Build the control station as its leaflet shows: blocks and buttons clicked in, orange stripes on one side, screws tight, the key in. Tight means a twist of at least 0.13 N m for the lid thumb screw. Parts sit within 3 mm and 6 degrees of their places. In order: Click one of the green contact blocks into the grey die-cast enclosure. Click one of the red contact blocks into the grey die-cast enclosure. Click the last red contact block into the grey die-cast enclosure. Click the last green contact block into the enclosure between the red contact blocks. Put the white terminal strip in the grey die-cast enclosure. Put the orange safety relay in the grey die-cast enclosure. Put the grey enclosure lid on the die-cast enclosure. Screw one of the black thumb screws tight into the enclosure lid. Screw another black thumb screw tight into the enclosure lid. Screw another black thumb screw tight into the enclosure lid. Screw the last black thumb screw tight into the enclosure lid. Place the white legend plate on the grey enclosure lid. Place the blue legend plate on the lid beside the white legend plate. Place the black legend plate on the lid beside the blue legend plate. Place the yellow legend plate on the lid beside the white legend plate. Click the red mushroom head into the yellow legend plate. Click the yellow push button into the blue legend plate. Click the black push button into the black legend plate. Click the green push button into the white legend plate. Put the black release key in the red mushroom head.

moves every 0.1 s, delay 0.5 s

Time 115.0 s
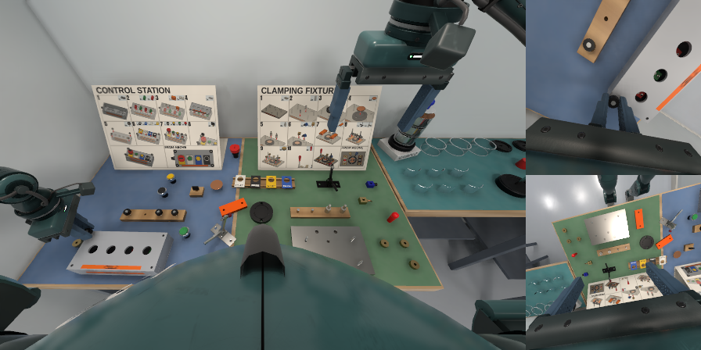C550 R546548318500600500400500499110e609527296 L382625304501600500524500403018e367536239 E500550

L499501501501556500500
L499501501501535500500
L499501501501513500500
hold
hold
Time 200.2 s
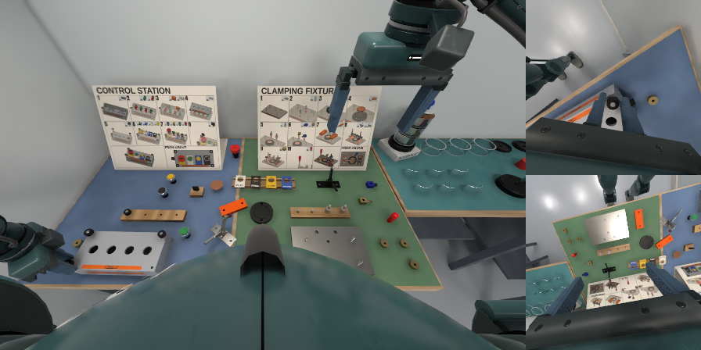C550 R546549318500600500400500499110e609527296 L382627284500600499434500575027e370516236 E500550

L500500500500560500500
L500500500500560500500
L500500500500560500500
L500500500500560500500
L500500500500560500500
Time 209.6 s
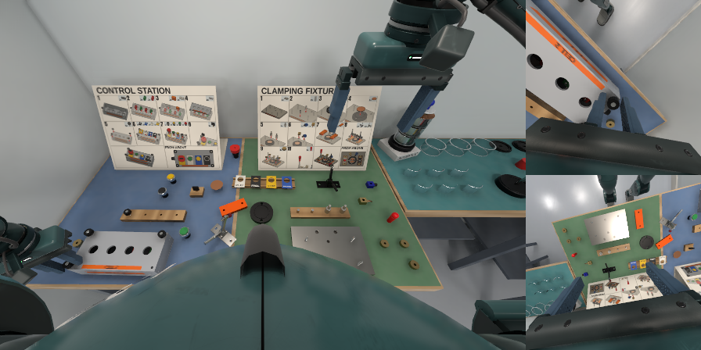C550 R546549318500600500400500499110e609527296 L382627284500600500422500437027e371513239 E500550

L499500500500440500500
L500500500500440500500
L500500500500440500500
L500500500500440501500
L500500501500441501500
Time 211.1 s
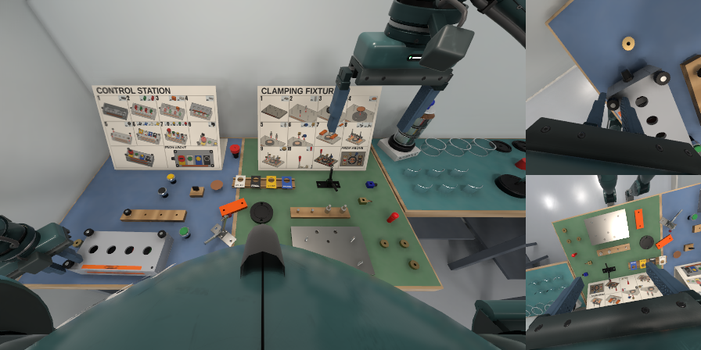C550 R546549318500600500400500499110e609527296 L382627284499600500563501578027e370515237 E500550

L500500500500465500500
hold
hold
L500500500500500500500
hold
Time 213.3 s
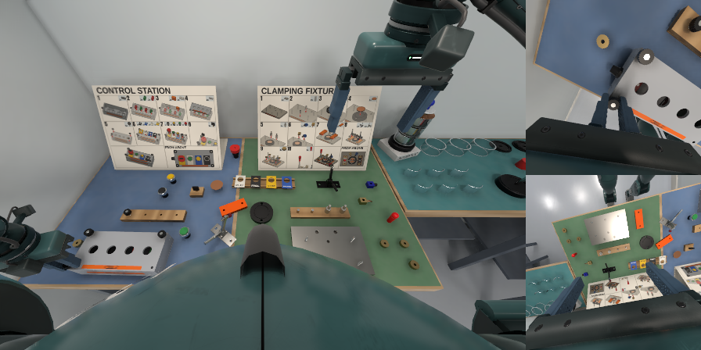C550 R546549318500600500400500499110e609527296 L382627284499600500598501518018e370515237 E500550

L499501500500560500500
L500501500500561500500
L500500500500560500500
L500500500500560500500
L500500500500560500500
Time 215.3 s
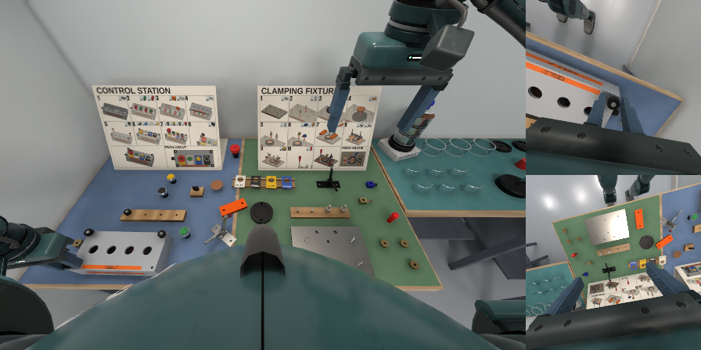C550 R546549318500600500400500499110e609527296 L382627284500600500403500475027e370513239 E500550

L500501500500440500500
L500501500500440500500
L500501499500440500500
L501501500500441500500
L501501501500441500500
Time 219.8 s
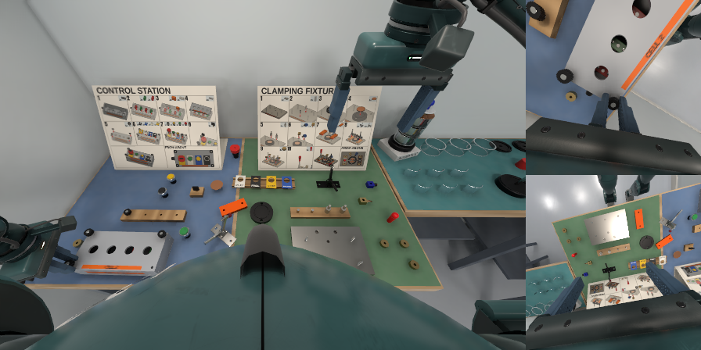C550 R546549318500600500400500499110e609527296 L382627284500600501522501402018e370514238 E500550

L499501501500533500500
L499501501500531500500
L499501501500523500500
L499501501500515500500
L499501501500512500500
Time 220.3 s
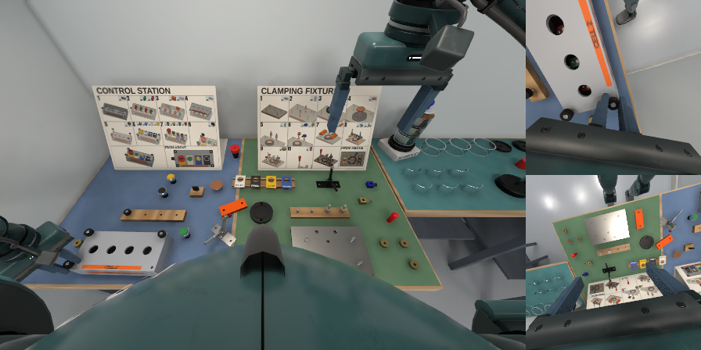C550 R546549318500600500400500499110e609527296 L382627284500600500445501417018e370514239 E500550

L499501501500511500500
L499501502500510500500
L499501502500510500500
L499501502500511500500
L499501501500511500500
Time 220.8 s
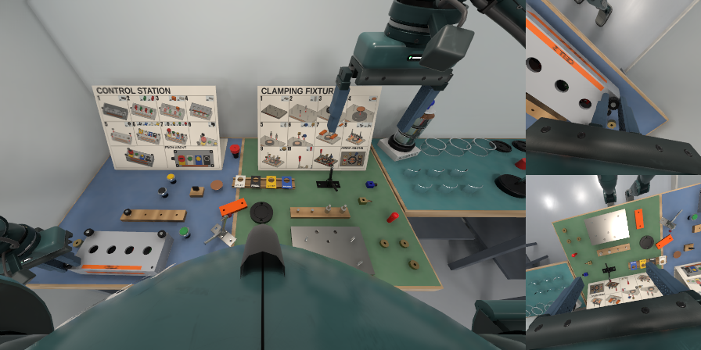C550 R546549318500600500400500499110e609527296 L382627284500600500413500451018e370514239 E500550

L499501501500511500500
L499501501500511500500
L500501501500511500500
L500501501500510500500
L500501501500506500500
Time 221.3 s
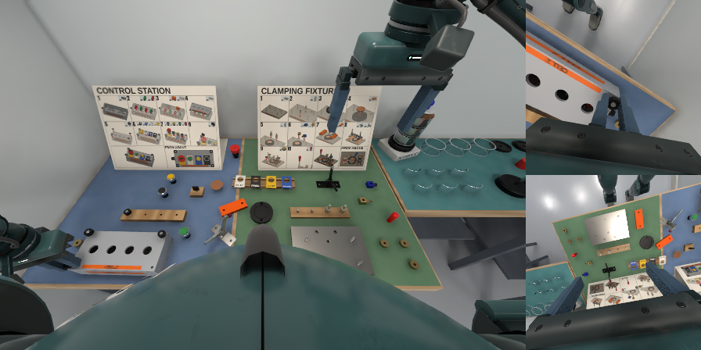C550 R546549318500600500400500499110e609527296 L382627284500600500405500469018e370514239 E500550

hold
hold
L500500500
hold
hold
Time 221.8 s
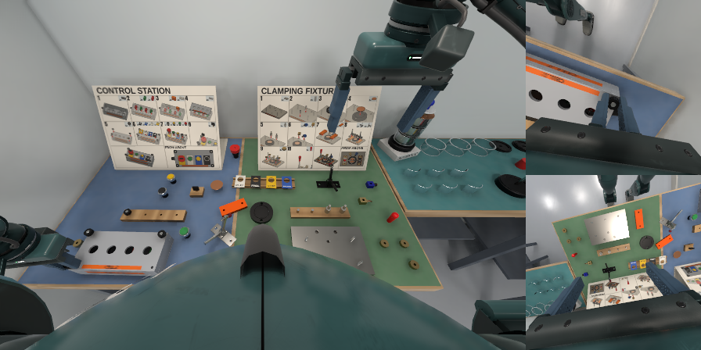C550 R546549318500600500400500499110e609527296 L382627284500600500401500489018e370513239 E500550

hold
L500501501500479500514
L499501501500458500509
L499502501500450500500
L499502500500449500500
L500502500500449500500
L499502501500449500500
L498502501500449500500
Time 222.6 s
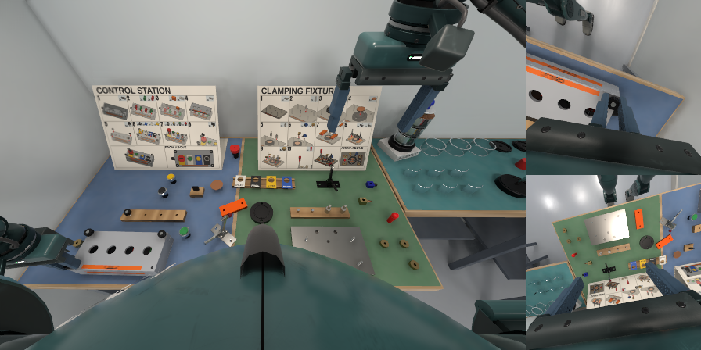C550 R546549318500600500400500499110e609527296 L382627284500600500402500479018e370513239 E500550

L498502500500449500500
L499502500500449500500
L500502499500450500500
L500502500500450500500
L500502500500452500500
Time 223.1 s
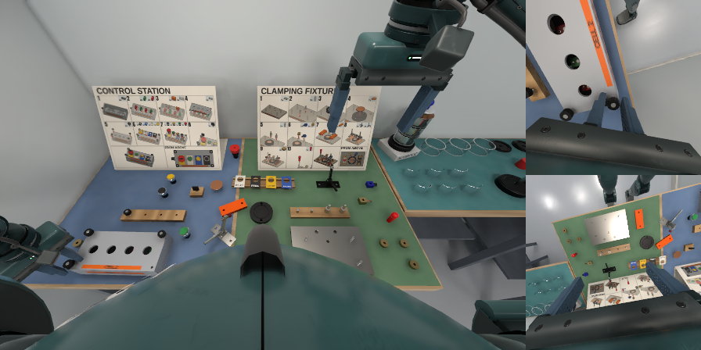C550 R546549318500600500400500499110e609527296 L382628284500600501459501409026e370514239 E500550

L501502501500470500500
L502502501500489500500
hold
hold
L501502501501515500474
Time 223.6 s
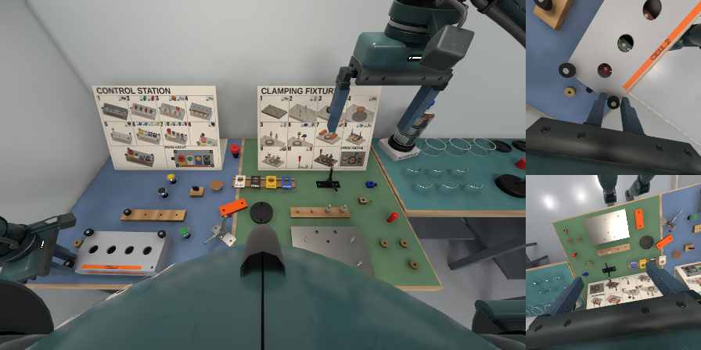C550 R546549318500600500400500499110e609527296 L381627284499600500550501413027e370514238 E500550

L501502501500529499500
L499502501500534500500
L499502500500534500500
L499502500500535500500
L499502500500535500500
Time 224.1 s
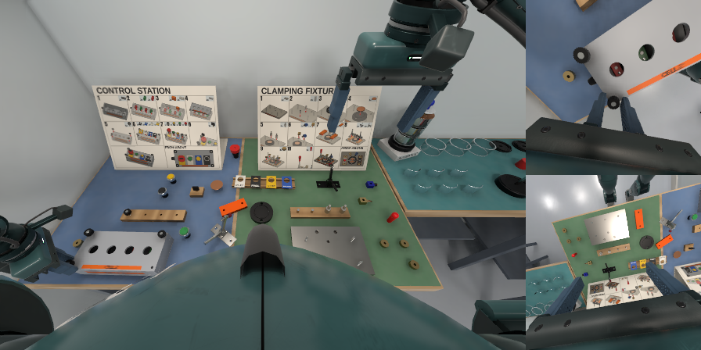C550 R546549318500600500400500499110e609527296 L382627284499600500572501430027e370515238 E500550

L499502501500535500500
L499502501500534500500
L499502501500526500500
L500500500500491500500
hold
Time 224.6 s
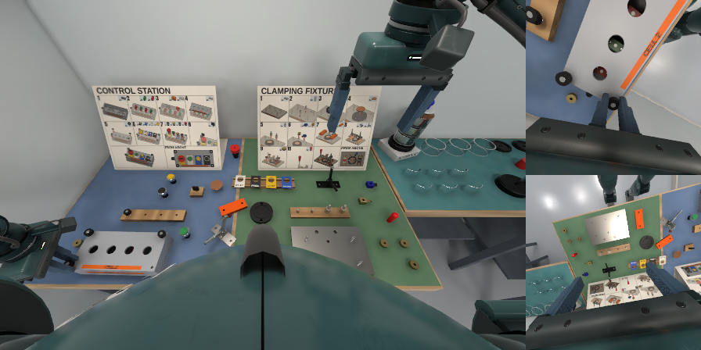C550 R546549318500600500400500499110e609527296 L382627284500600500522500402018e370515238 E500550

hold
hold
hold
L500501500500503500500
L500501500500506500500
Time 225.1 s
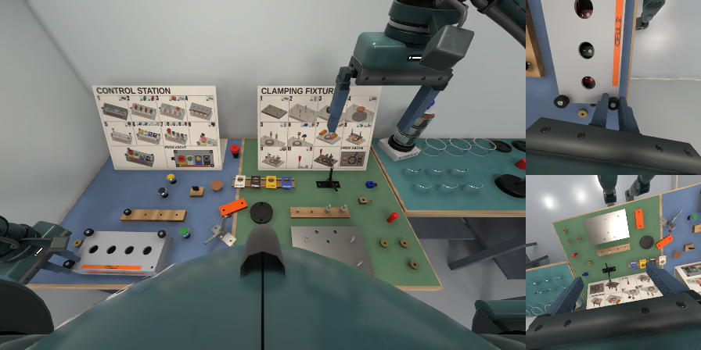C550 R546549318500600500400500499110e609527296 L382627284500600500487500401018e370514238 E500550

L500501500500508500500
L500501500500507500500
L500501500500505500500
hold
hold
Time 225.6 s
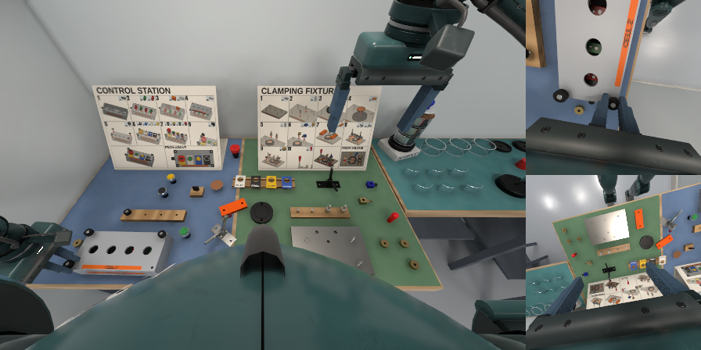C550 R546549318500600500400500499110e609527296 L382627284500600500493500400018e370514238 E500550

L500501500500501500516
hold
hold
hold
L500500500
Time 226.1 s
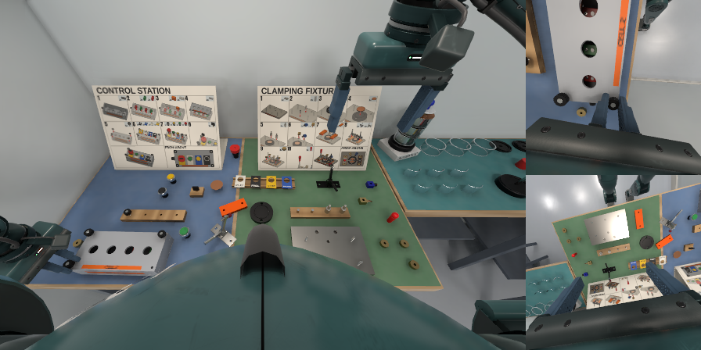C550 R546549318500600500400500499110e609527296 L382627284500600501484501401018e370514238 E500550

L500493500
L501484500500501500500
L505475502500503500500
L511469505500505500500
L520466511500509500500
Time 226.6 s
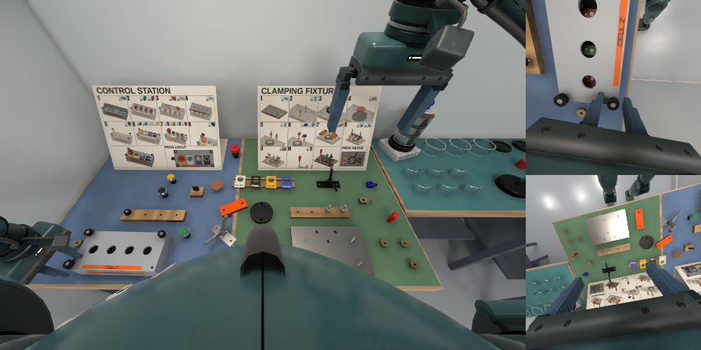C550 R546549318500600500400500499110e609527296 L382627284500600501484501401034e370514238 E500550

L529465516499513500500
L537463518499516500500
L542462518500519500500
L545460519500521500500
L546460519500522499500e496510514
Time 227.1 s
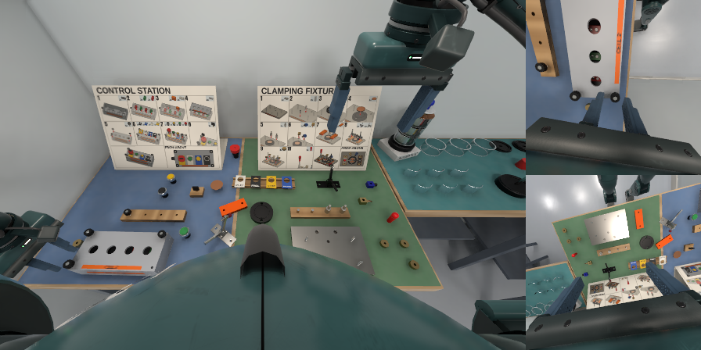C550 R546549318500600500400500499110e609527296 L385616286500600501478501402034e373506237 E500550

L543461518500522499500e502499522
L540463518500521500500e510485528
L540464519500520500500e518474532
L542464521500520499500
L539465520500519498500
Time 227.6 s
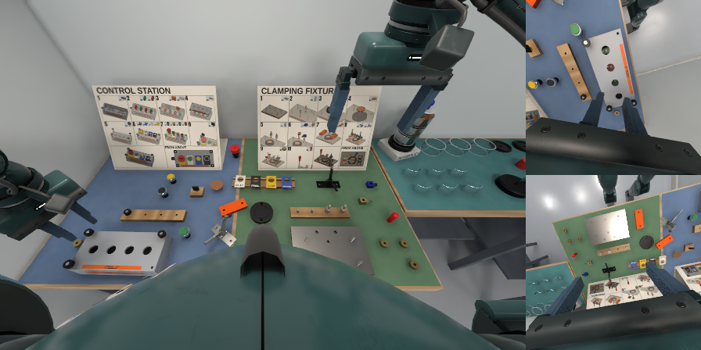C550 R546549318500600500400500499110e609527296 L404597295499600500450500413034e373505238 E500550

L534468517499517499500
L531472515500514499500
L529475513500511499500
L525479511500508499500
L521483510500506499500e513493513
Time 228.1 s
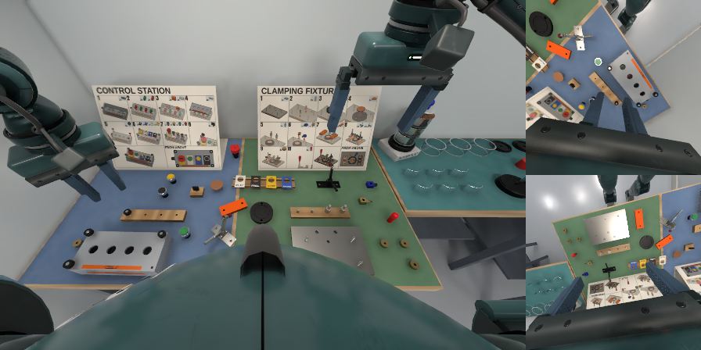C550 R546549318500600500400500499110e609527296 L429574306499600500419500442034e380495252 E500550

L514492507500505499500e505501511
L508501504e501505510
L504504502500502500500e499505506
hold
hold
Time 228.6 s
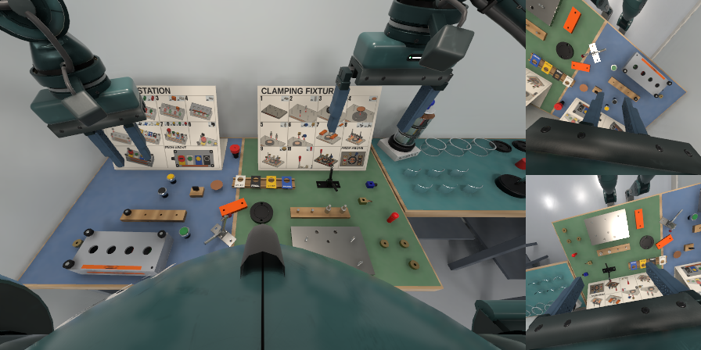C550 R546549318500600500400500499110e609527296 L444561313500600500408500461034e392485262 E500550

hold
R500494503500500500460e499494500
R500489509500500500460e498488500
R499490521500500500460e495483501
R498494533500500500460e491480503
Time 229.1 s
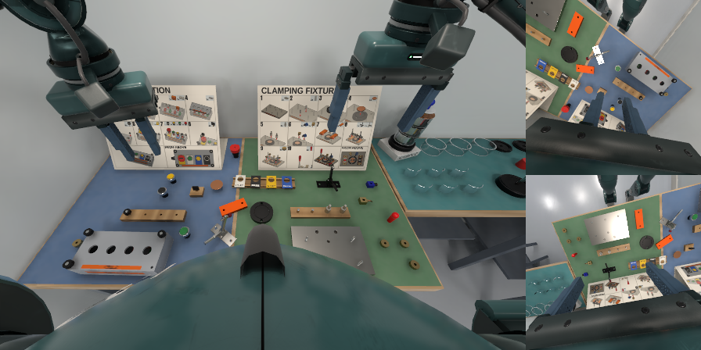C550 R546548318500600500400500499110e609527296 L448560314500600500406500465034e393486267 E500550

R497497544500500500460e486477505
R496499552500500500460e479474508
R495501555501500500466e474475510
R495501555e470481512
R495501551e467491515
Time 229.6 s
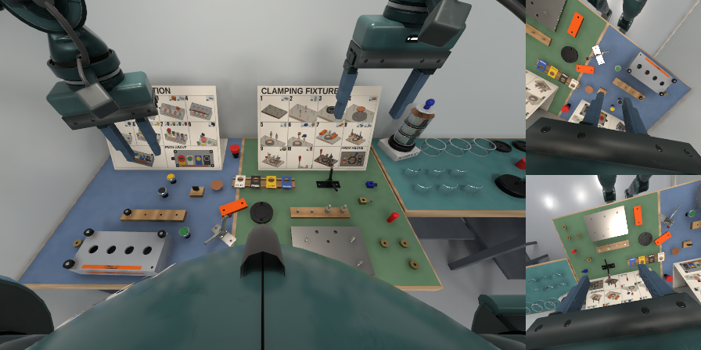C550 R545545325500600499400500499081e608522296 L448560315500600500406500465034e393486267 E500550

R496501546
R497503538
R498505531
R499509522
R499511514
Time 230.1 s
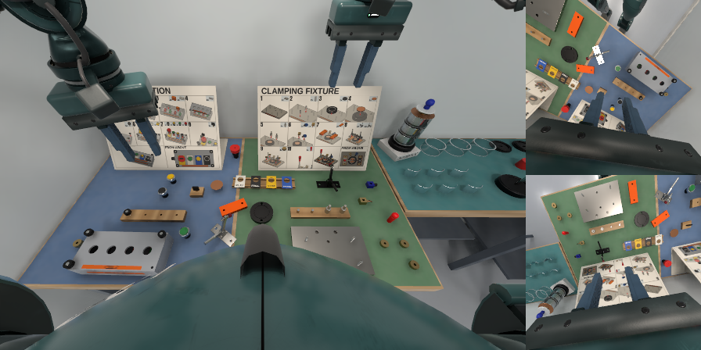C550 R543545349500600499400500499041e596510301 L448560315500600500406500465034e393486267 E500550

R499507507
hold
hold
hold
B500500501
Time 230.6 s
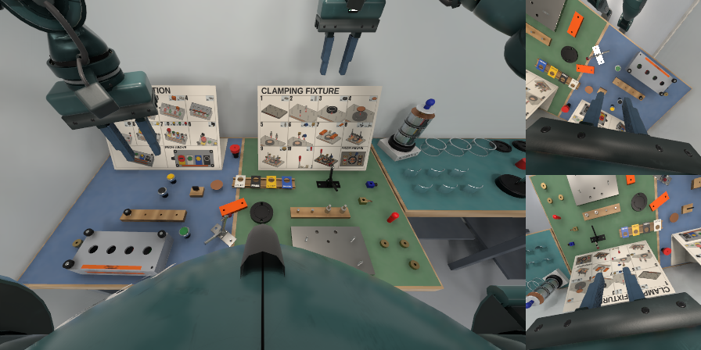C550 R542547369500600499400500499034e581511308 L448560315500600500406500465034e393486267 E500550

B499500508
B497501520
R499500500 B495501535
B493502548
B491502559
B490502566
